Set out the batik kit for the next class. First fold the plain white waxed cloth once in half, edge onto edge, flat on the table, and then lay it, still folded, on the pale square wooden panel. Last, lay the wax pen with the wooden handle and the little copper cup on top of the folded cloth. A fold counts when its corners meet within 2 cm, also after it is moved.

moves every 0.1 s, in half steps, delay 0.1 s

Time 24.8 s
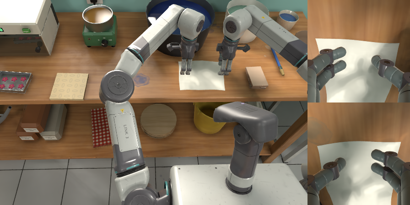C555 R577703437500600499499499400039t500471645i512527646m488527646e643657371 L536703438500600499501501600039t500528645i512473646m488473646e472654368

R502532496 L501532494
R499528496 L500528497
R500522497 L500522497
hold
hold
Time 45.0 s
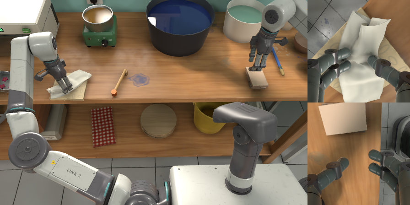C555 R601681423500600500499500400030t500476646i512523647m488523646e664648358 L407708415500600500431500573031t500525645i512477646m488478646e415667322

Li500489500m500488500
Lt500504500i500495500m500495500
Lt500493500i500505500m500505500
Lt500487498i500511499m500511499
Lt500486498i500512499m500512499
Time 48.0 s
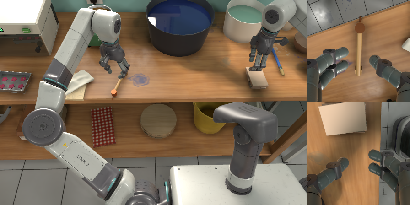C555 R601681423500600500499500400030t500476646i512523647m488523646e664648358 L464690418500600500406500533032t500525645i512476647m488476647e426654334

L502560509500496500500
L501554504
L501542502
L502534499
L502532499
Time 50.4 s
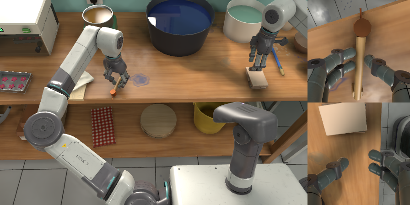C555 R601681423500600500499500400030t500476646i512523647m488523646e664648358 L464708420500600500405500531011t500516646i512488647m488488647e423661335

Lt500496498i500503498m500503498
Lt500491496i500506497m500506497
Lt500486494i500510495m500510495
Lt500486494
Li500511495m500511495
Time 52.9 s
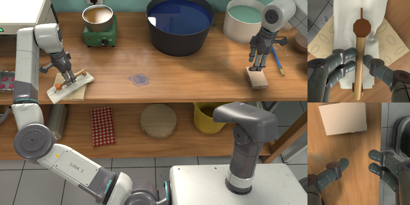C555 R601681424500600500499500400030t500476646i512523647m488523646e664648358 L413704420500600500433500574008t500514646i512489647m488489647e418665327

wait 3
Lt500493498i500506498m500506498
Lt500501500i500501500m500501500
Li500499500m500499500
Lt500501500i500498500m500498500
Lt500501500i500498500m500498500
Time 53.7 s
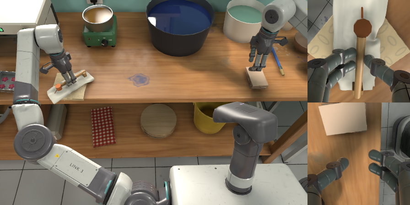C555 R601681423500600500499500400030t500476646i512523647m488523646e664648358 L413704420500600500433500574011t500516646i512489647m488488647e418665327

Lt500502500i500497500m500497500
Lt500508499i500491499m500491499
Lt500513499i500486499m500486499
Lt500510500i500487500
Lm500492500
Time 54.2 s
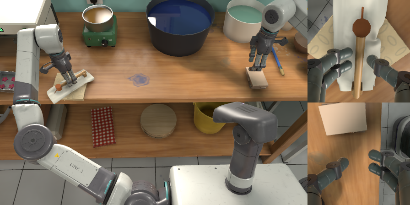C555 R601681424500600500499500400030t500476646i512523647m488523646e664648358 L413704420500600500433500574026t500523645i512480646m488480647e418665327

hold
Li500499500
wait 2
L503484497
L503460497
L501436494
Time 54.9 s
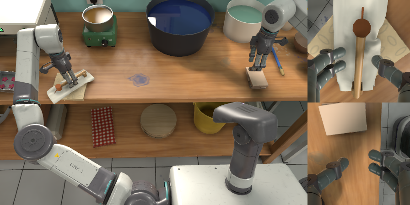C555 R601681424500600500499500400030t500476646i512523647m488523646e664648358 L413704420500600500433500574039t500529646i512472647m488472646e418665327

L497418487
L491414474
L484416459
L476418447e503474487
L473424439e500472479
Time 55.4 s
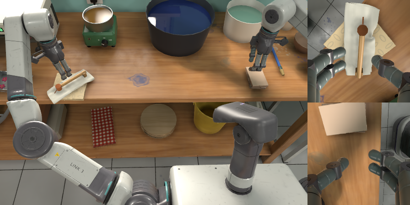C555 R601681424500600500499500400030t500476646i512523647m488523646e664648358 L410685416500600501433500574039t500529646i512472647m488472646e419659327

L478438445e502472483
L484452459e506470485
L491470474e508474494
L497482487
L501494494
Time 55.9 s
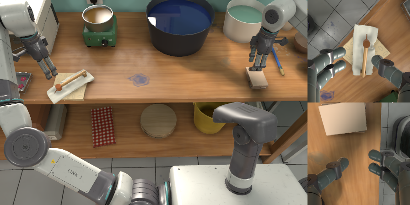C555 R601681423500600500499500400030t500476646i512523647m488523646e664648358 L405671404500600501433500574039t500529646i512472647m488472646e419653320

hold
hold
hold
hold
L506496498
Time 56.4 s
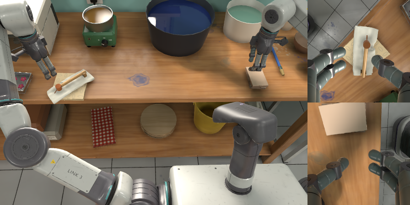C555 R601681423500600500499500400030t500476646i512523647m488523646e664648358 L404670404500600500433500574039t500529646i512472647m488472646e419653319

hold
hold
hold
hold
hold
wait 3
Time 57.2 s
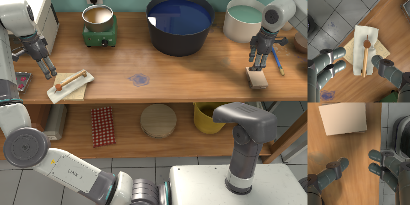C555 R601681423500600500499500400030t500476646i512523647m488523646e664648358 L405670404500600500433500574039t500529646i512472647m488472646e419653319

hold
hold
hold
hold
hold
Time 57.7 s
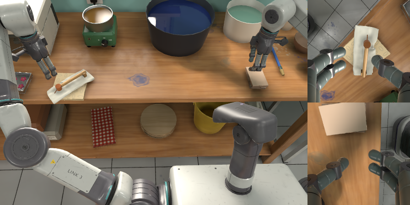C555 R601681423500600500499500400030t500476646i512523647m488523646e664648358 L405670404500600500433500574039t500529646i512472647m488472646e419653319

hold
hold
hold
hold
hold
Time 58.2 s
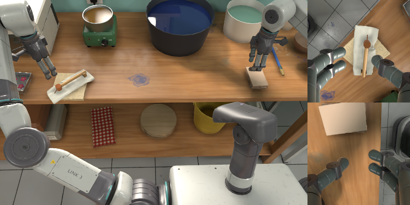C555 R601681423500600500499500400030t500476646i512523647m488523646e664648358 L405670404500600500433500574039t500529646i512472647m488472646e419653319

done
